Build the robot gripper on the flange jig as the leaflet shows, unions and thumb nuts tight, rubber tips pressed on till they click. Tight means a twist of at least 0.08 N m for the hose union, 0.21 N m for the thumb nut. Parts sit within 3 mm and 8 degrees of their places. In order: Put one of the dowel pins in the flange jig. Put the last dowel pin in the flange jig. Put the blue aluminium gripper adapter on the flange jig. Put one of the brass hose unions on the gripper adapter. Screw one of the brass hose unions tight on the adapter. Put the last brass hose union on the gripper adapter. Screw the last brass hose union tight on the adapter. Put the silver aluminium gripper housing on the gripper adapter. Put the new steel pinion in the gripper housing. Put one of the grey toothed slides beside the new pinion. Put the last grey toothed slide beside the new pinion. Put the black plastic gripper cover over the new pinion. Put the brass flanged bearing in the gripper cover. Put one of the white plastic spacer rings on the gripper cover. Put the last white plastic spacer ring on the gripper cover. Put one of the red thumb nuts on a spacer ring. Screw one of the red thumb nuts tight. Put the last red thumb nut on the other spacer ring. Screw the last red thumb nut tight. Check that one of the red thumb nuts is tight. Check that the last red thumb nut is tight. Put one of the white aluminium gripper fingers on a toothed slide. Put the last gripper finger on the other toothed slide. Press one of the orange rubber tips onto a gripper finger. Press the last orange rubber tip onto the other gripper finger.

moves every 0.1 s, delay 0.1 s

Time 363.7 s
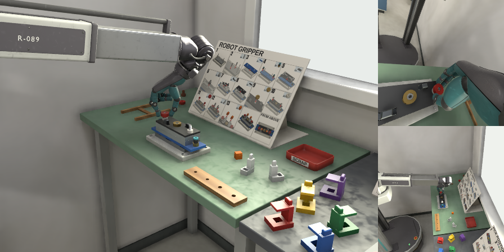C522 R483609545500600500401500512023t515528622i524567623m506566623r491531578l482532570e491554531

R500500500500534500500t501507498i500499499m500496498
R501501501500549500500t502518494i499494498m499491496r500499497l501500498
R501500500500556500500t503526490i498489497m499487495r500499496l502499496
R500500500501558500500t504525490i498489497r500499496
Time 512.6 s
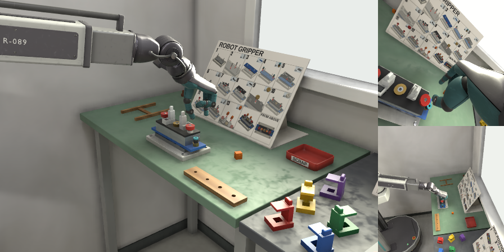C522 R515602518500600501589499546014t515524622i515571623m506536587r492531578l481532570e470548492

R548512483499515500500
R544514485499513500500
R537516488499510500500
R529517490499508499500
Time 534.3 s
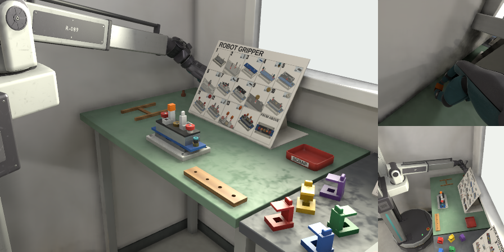C522 R525621661521591537587500451000t515538621i516563622m507532572r492528565l483531557e475571633

R500500500t501516494m500501498r500500498
hold
B497501500
B487504500
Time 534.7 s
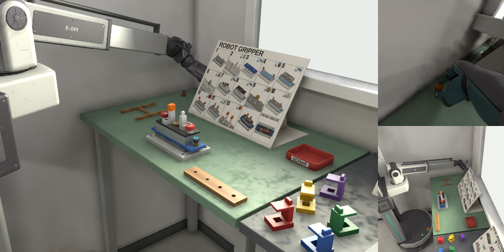C522 R524621661520591537587500451000t514538621i516563622m507533570r492528564l483531557e475571633

B472509500
B459513500
B450516499
B446517499
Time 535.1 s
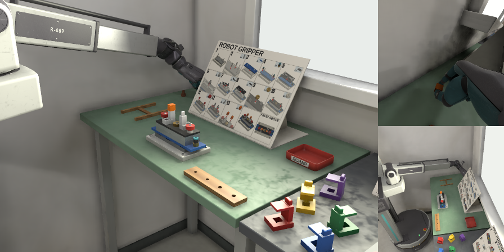C522 R508621649521591537587500451000t514538622i516563622m507533570r492528564l483531557e461571622

B448517500
B452516500
B461513499
B473508500
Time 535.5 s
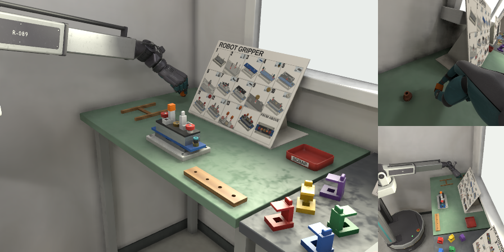C522 R494620638521590537587500451000t514538622i516563622m507533570r492528564l483531557e445571610

hold
hold
hold
hold
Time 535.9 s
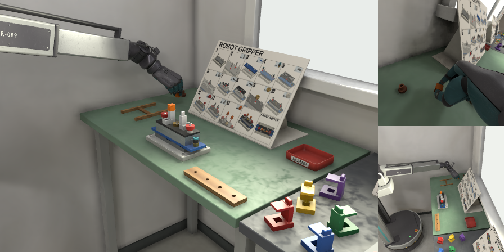C522 R492621637521591537587500451000t514538622i516563622m507533570r492528564l483531557e442571609

hold
hold
hold
R501490494
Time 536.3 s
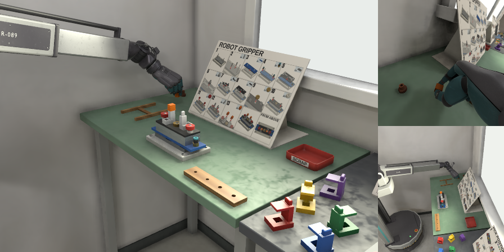C522 R491621636521591537587500451000t514538622i516563622m507533570r492528564l483531557e442571608

R502479486500501500500t503516493
R502475471500503500500
R502476457500504500500
R502479444500505500500
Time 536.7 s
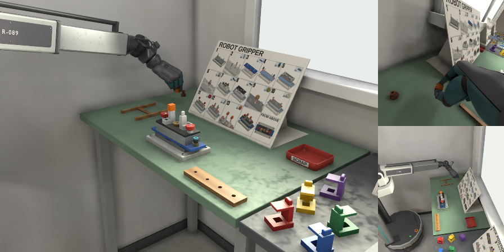C522 R492610622522590536585500447000t515538621i516563622m507533570r492528564l483531557e441562598

R504482438499506500500
R505484437499507500500
R505485438499508500500
R504485440499508500500
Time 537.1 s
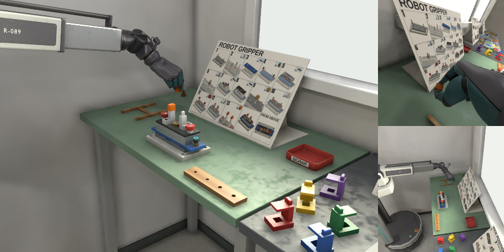C522 R493603595526591534579500439000t515538621i516563622m507533570r492528564l483531557e440556576

R504486441499508500500
R505486440499508500500
R505486441499508501500
R504485439499508501500
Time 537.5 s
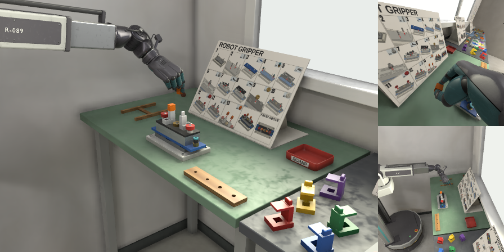C522 R495597569529591530572500430000t515538621i516563622m507533570r492528564l483531557e440550557

R504484438499508500500
R504485439499508500500
R504487442499507500500
R504490446499506500500
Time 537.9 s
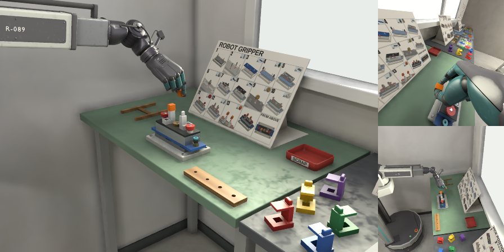C522 R496591546531591527565500424000t515538621i516563622m507533570r492528564l483531557e440544537

R504493452499505500500
R503501461499503500500
R502508470499502500500
R502513483499502500500
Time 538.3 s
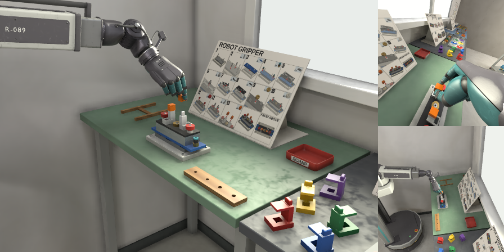C522 R496591528532591525561500421000t515538621i516563622m507533570r492528564l483531557e439543523

R502515494
R501511500
R501504501
hold
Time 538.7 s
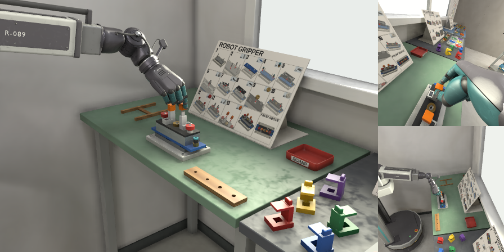C522 R497595526533591524560499420000t515538621i516563622m507533570r492528564l483531557e440547522

hold
R501501500
R501502500500501500500
R501503501
R501503501
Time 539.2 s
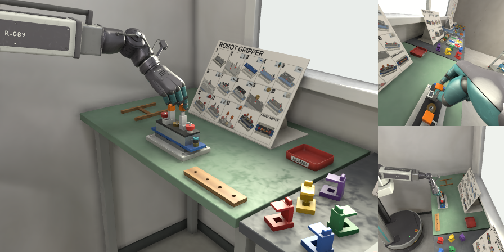C522 R497596526533591524560499420000t515538621i516563622m507533570r492528564l483531557e440547522

R500503500
R500503500
R501503501
R501502501
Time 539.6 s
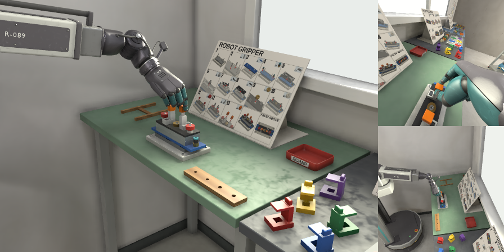C522 R497597526533591524560499420000t515538621i516563622m507533570r492528564l483531557e440548522

hold
hold
R501503500t503519492i503481495
R501505500t503522490i504477493
